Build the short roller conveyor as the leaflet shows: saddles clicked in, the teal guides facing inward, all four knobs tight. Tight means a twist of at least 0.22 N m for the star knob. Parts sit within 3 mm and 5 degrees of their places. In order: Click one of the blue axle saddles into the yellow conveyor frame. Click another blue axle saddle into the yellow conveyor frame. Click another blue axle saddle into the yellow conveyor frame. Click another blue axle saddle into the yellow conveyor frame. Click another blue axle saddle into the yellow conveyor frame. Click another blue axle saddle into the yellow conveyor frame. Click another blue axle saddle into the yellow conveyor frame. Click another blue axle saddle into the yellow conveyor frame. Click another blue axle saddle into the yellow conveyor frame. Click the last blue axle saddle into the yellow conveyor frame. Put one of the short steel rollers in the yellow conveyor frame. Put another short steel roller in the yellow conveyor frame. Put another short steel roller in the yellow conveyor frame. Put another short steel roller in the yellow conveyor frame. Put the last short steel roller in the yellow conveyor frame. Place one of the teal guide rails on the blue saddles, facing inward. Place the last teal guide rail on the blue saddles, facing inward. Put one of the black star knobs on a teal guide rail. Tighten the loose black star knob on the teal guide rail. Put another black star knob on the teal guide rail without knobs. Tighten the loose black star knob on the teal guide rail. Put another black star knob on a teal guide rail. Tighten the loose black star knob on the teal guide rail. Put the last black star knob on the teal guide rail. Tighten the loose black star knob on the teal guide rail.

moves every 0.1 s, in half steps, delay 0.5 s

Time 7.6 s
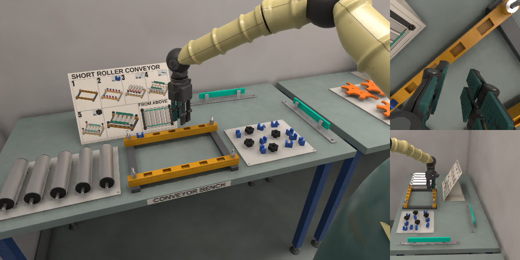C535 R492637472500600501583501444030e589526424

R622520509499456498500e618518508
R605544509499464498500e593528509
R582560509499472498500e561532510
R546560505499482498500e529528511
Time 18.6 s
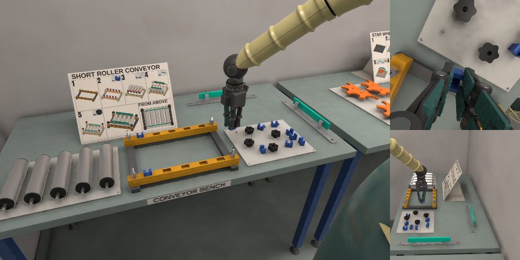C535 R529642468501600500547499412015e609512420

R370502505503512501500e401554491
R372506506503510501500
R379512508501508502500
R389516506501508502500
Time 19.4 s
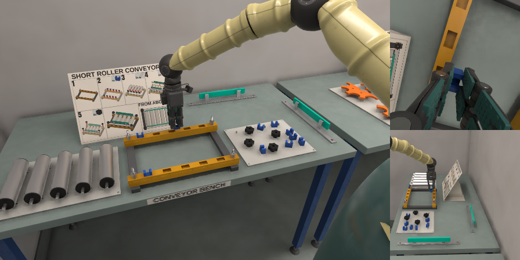C535 R473642470501600499530499405015e564534416

hold
R500500500
hold
R500502500
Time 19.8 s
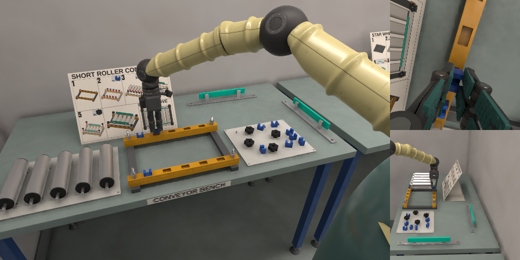C535 R458647470501600499527499404015e553544414

R500504500
R500512500502502499500
R500518500
R500520500
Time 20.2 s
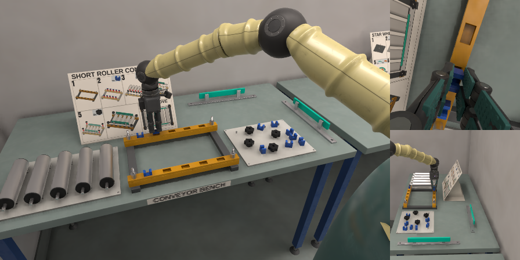C535 R458647471500600500527500404015e553544414

R500522500
hold
hold
R501506502
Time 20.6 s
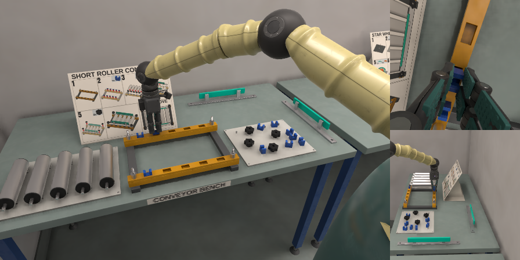C535 R458649471501600500526500404015e553544414

R501504502501498502514
R501504502501498502512
hold
R500500500500500500500
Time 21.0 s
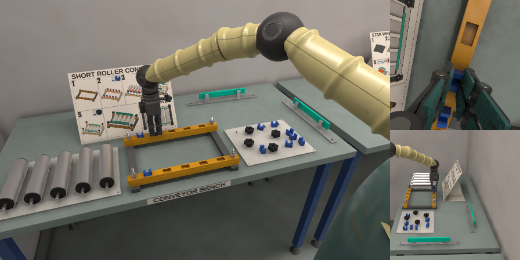C535 R458651471501600500526500404015e552546414

R500492500
R500470500
R507446502500502500503
R547438506500508500500
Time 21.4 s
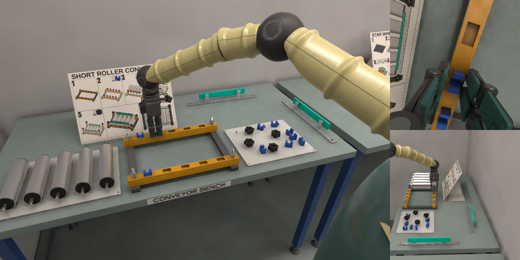C535 R458652471500600500527500404027e553546415

R590444512500516500500e577426513
R622464520498522501500
R638484522498524501500
R642498521498528501500
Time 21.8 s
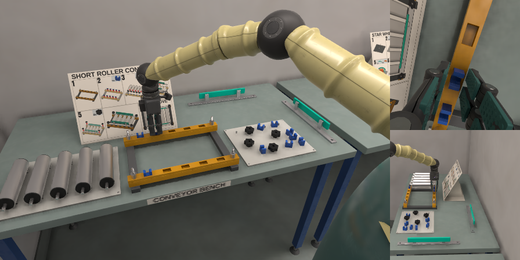C535 R458646471500600500527500404029e554542414

R642502521499532498500
R642502523499534498500
R642502523499534498500e591462505
R644500520499534498500
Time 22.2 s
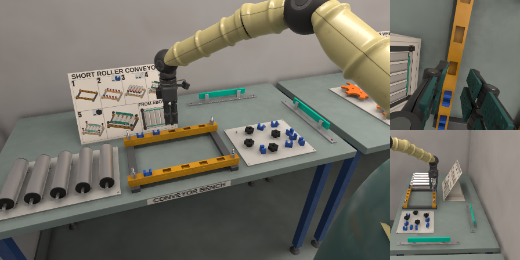C535 R482638475500600501512501401030e573526417

R643498518497534499500
R640496522500534500500
R639496524499534498500
R639502524499530498500
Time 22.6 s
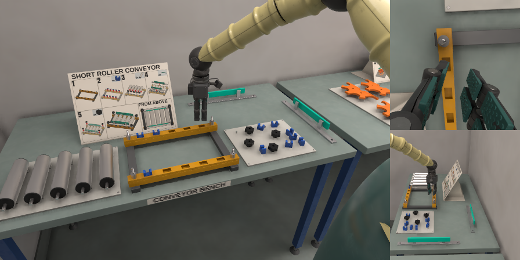C535 R512638481500600501488501401030e593515419

R635512521499526498500e580490497
R621534516499522498500
R598554511499518498500
R556560507499512498500
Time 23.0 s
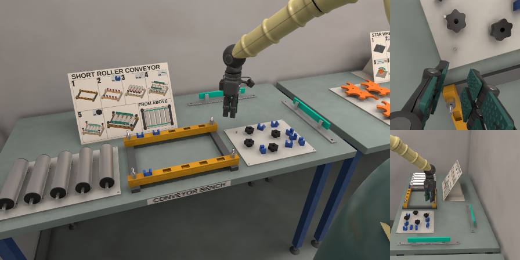C535 R543638486500600500463500407030e611508417

R521550505
R503528501
hold
hold
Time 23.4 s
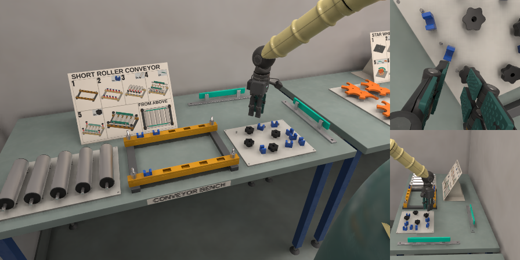C535 R569645490500600500447500415030e626509419

hold
R498500501
hold
hold
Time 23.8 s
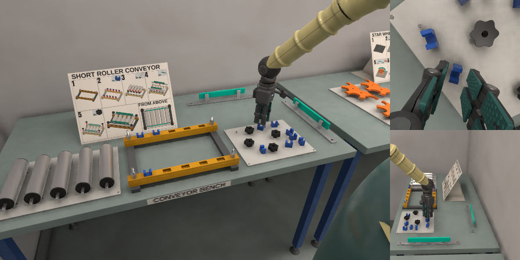C535 R572652491500600500445500416030e625512421

R498498501
hold
R497500499
hold
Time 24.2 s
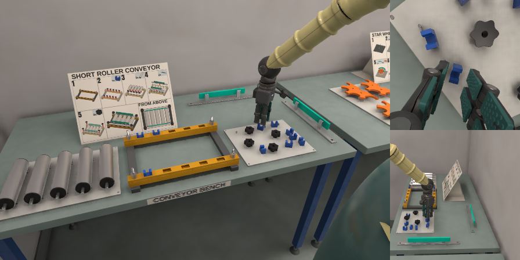C535 R572652491500600500445500416030e625512421

hold
R499510498
R501522496500498500500
R501528497
R501524497
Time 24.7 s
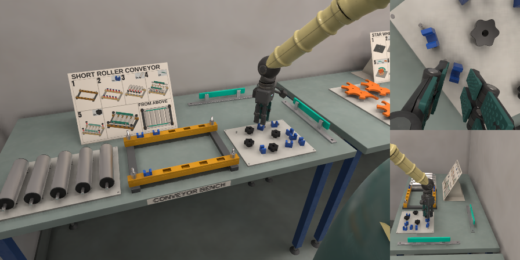C535 R572652491500600500446500416030e625512421

R501516497
R499508498501500502470
hold
R500502500
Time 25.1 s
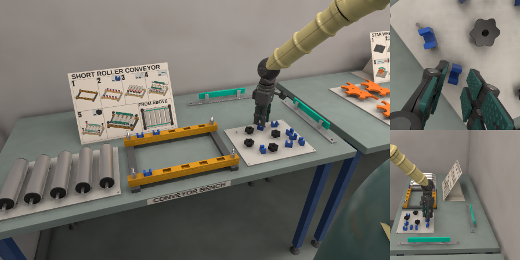C535 R572655491500600500446500416030e624514422

hold
R499496498
R497476499499498498500
R492452495
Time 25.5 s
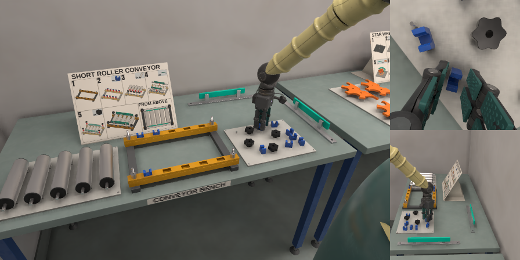C535 R572658491500600500446500416018e624515423

R468432477502492499500
R441426455500486500500e490452465
R416446437500482500500e472460470
R401472427500478500500e453472477
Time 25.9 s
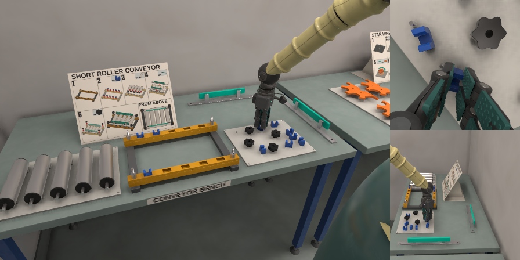C535 R572657491500600500447500415015e624514422

R398492424500476500500e445482484
R397496427498474501500
R396498423498472501500
R392500420498470501500
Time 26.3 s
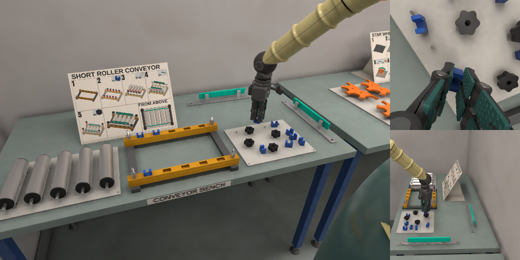C535 R560643482500600501455500411015e621505416

R394498419500470500500
R397498422500470500500
R398500424498470501500e443506489
R396502425499472503500e442512491
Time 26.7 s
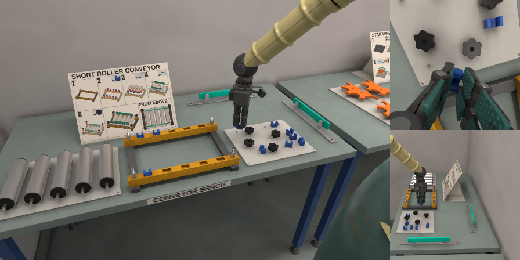C535 R539642465500600500473500404015e608502412

R394502426499472503500e436510487
R393498422500472500500e432510482
R395498421500476500500
R398500424501478502500
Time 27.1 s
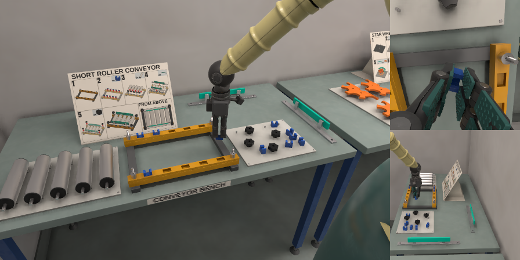C535 R516641448501600500495500400015e593501407

R405506430499482503500
R414512438499486503500
R438520457500492500500
R465524474500496500500
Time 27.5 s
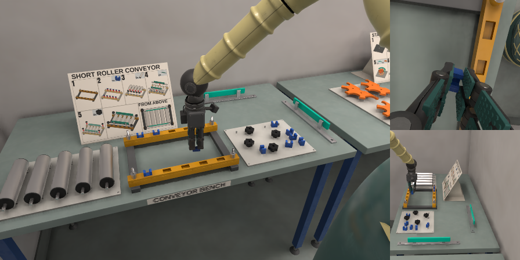C535 R493642430501600500515500401015e578503403

R485516488
hold
hold
hold
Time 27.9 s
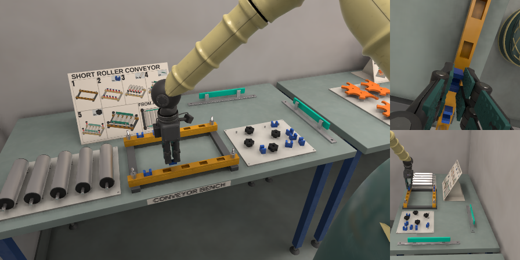C535 R476644417501600500526500403015e564507398

hold
hold
hold
R503498501
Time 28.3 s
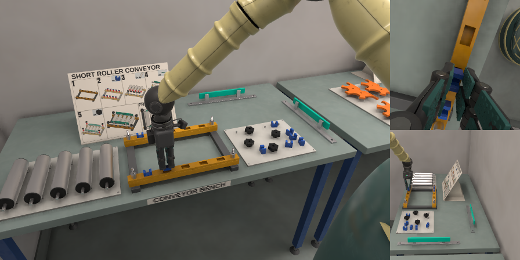C535 R474646415500600500527500404015e562509398

hold
R502500499
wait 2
R497504497
R493508498
R493514498
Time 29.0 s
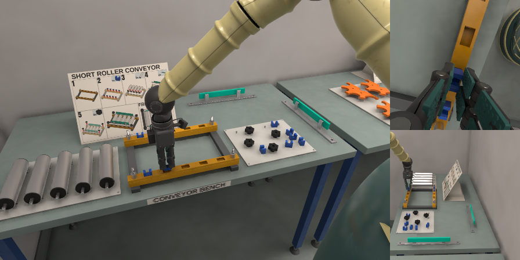C535 R474646416500600500527500404015e562508398

R497520499
R500522500501500502500
R499528498
hold
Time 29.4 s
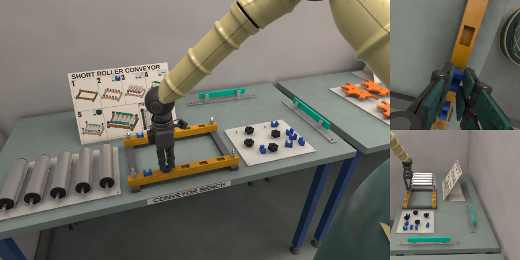C535 R474647415500600500527500404015e561509398

R497514499
hold
hold
R497506499
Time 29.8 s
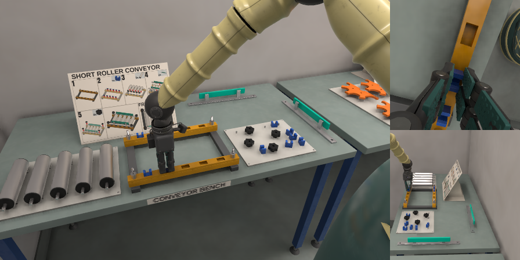C535 R474650415500600501527501404015e560511398

R500500500500500500514
R500500500500500500512
hold
R500498500
R501494502
R503472503
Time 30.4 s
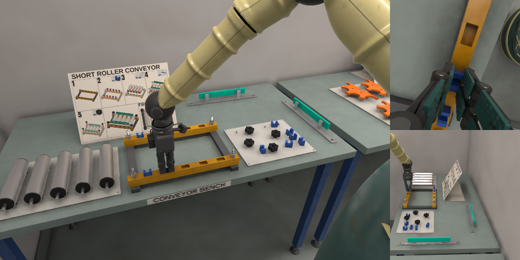C535 R474650415500600500527500404015e560510398

R515448507500502500503e535474502
R551438518500506500500
R589448529499508498500
R614466538498512501500
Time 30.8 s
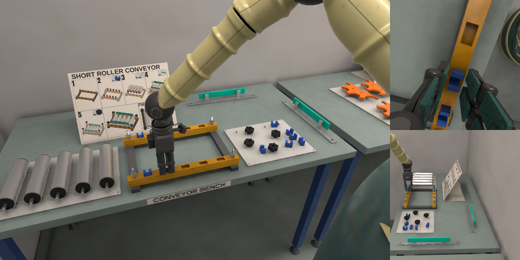C535 R473650415500600500527500404027e560510398

R627482539498514501500
R630494542499516498500
R630498547499516498500e591476510
R630500547499518498500e593482511
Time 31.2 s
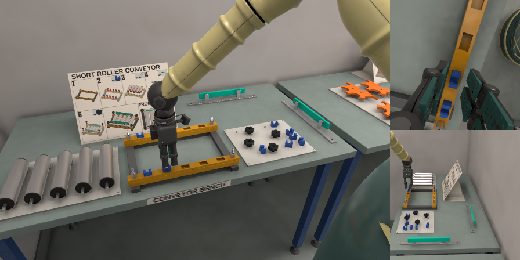C535 R481640419500600501524501403030e572502398

R633498545499518498500e594482506
R633498543499518498500e590482502
R629498545501518497500e589486500
R627498545501518497500e589490498
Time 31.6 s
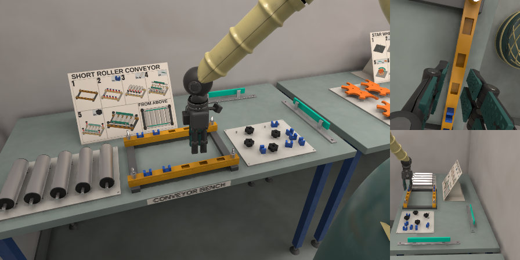C535 R508636428499600500513500401030e593494401

R628498547499520498500
R630498547499518498500
R632500546501516497500
R631506544501516497500
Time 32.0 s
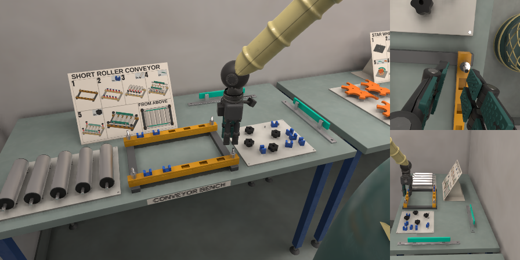C535 R536636438499600500500500400030e614491402

R628516541501514497500e582512498
R611540536501512497500e564524511
R589560529499510498500e534530524
R551562518e503528526
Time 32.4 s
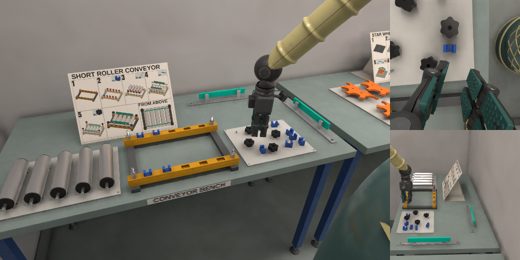C535 R564636449499600500487499401030e634490401

R517550507e485520524
R502528499
hold
hold
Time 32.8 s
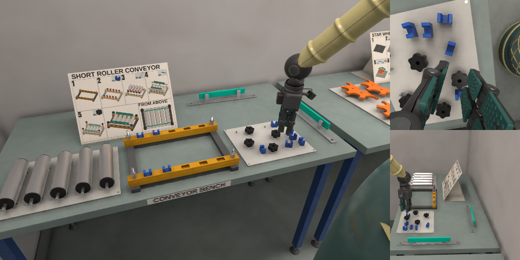C535 R590642458499600500477500403030e648495404

R500500500
hold
hold
hold
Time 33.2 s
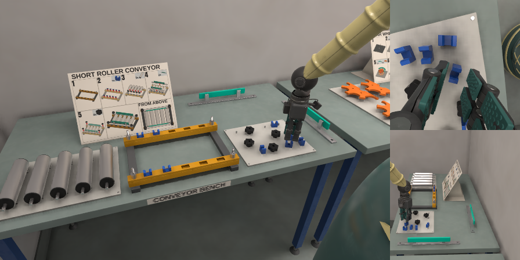C535 R594651459500600499476499403030e647498408

R497498499
hold
hold
hold
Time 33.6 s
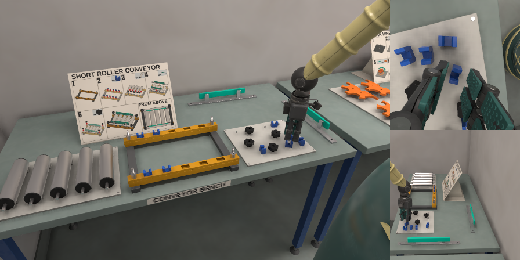C535 R594651459500600500475500403030e646498408

R497512499
R495524498503496501500
R495532498
R497530499
R500522500
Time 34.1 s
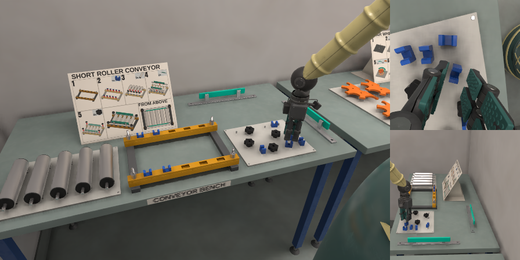C535 R594651459500600500476500403030e646498407

R500512500500500500470
R499504498
R499502498
hold
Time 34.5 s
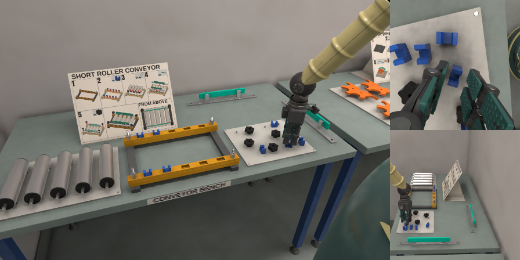C535 R593657459500600501477500403030e643501411

R498496501
R496472499
R487446500500498500500
R453424506500494500500
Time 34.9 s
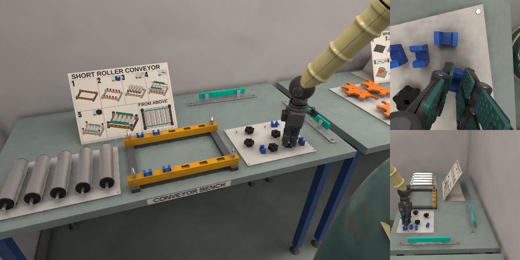C535 R593659459500600501477500403015e642502411

R416424514499490498500e482482485
R383448519499488498500
R366480523500486500500
R362496524498482501500
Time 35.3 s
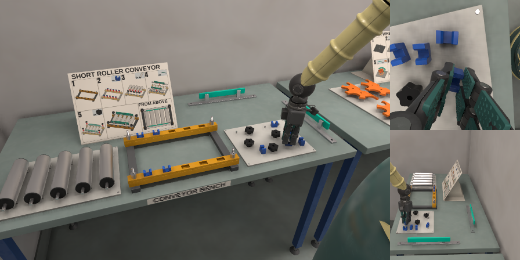C535 R592653459500600501478501402015e644499409

R363498522500480500500
R361498521501480502500
R358500519501480502500e415540531
R358500519501480502500e417544528
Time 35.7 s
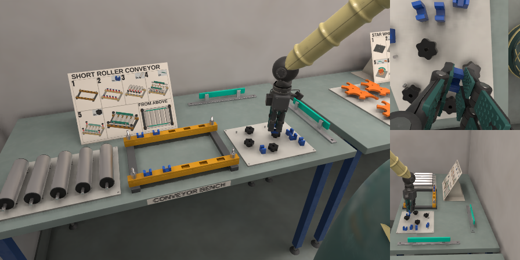C535 R569642462501600501486501401015e633497409

R359500521501480502500
R359500521501482502500
R358502519501482502500
R358504519501482502500
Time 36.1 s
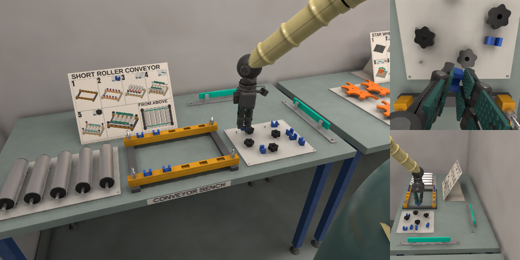C535 R540641466501600500501500400015e614505415

R361504521503484503500
R368508522503488503500e407570506
R378514521501490502500e412576504
R412524515501492502500e433564503
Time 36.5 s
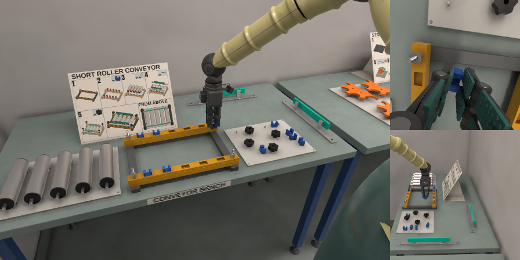C535 R509641470501600499515499401015e593516419

R448528508
R480520503
hold
hold
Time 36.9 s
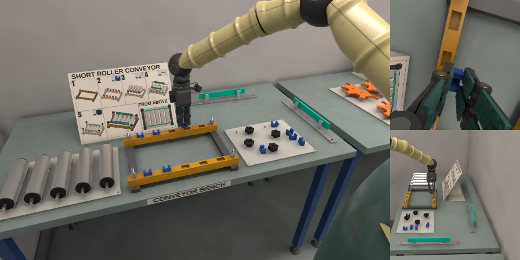C535 R481643474501600499525499403015e572531419

hold
R500500500
hold
hold
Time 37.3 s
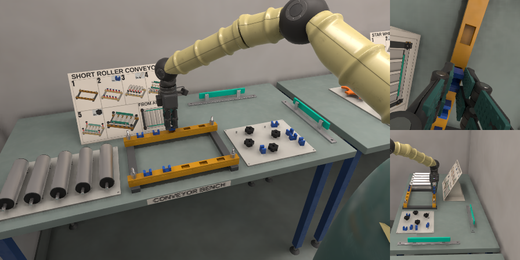C535 R474647475500600500527500404015e567537419

R502500499
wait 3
R498502501
R496506499
R497512499
R499518498
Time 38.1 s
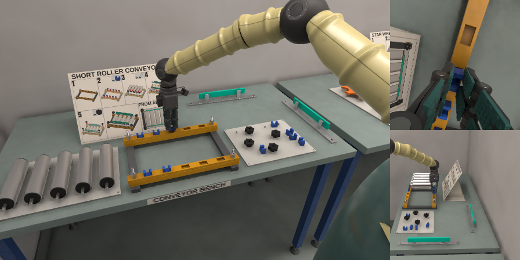C535 R474647475500600500527500404015e567536420

R500520500
R499522503
hold
R501510502
hold
